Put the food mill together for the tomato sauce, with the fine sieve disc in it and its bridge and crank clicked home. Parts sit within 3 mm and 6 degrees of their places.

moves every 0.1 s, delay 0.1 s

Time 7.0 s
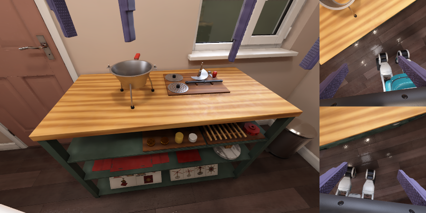C539 R557523313500600500595500468128e587490253 L470511315500600500595501469128e412477279 E518539

hold
L500499500
R500501500e503498500 L500496500e500496500
Re505496500 L500493500e500492500
Re507493500 L500490500e500489500
Re508492499 L500487500e500487500
Re509490499 L500484500e500484500
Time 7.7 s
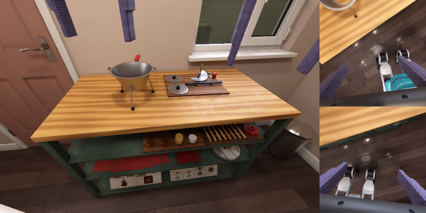C539 R557526313500600500595500468128e588492253 L470511315499600500595501469128e412477278 E518539

Re510489500 L500482500e500482500
Re510488500 L500481500e500480500
Re510488500 L500481500e500480500
Re509488500 L500480500e500480500
Re509488500 L500480500e500480500
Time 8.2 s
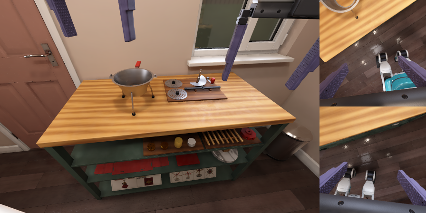C539 R557536313500600500595500468128e593495253 L470511315500600500595501469128e412477278 E518539

Re508489500 L500482500e500481500
Re506489500 L500484500e500483500
Re505491500 L500485500e500485500
R500499500e504493501 L500487500e500488500
Re503495500 L500491500e500491500
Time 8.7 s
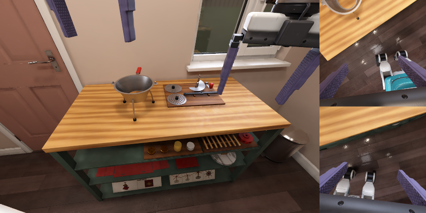C539 R557546313500600500595500468128e597499253 L470511315500600500595501469128e412477278 E518539

L500495500e500495500
hold
L500499500
hold
hold
hold
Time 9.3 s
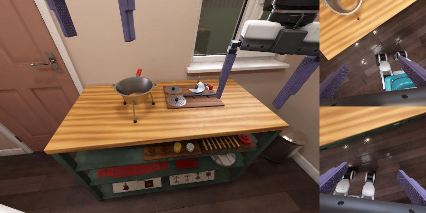C539 R557549313500600500595500468128e598500253 L470511315500600500595501469128e412477278 E518539

B500500495
B500500483
B500500467
L502500500 B500500452
R502500499 B500500441
B500500435
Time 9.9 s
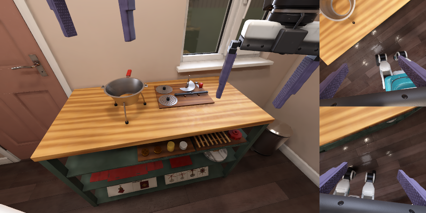C539 R557549313500600500595500468128e599500250 L470511315500600500595500469128e415477280 E518539

B500500433
B500500435
B500500442
B500500453
B500500468
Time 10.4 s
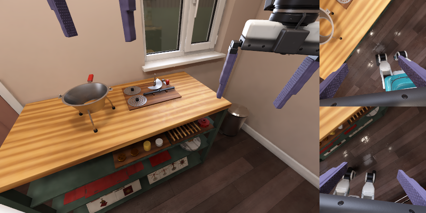C539 R557549313499600500595501468128e599500251 L470511315499600500595501469128e414477280 E518539

B500500485
R498500501 L498500500 B504500496
B513500500
B524500499
B535500498
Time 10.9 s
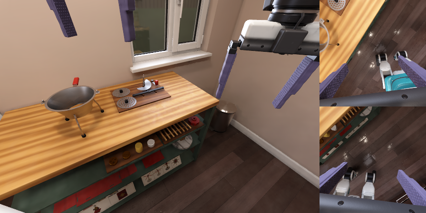C538 R557548313500600500595500468128e598500253 L470511315500600501595501469128e413477279 E518539

B545500497
B553500496
B559500495
B563499495
B565499495
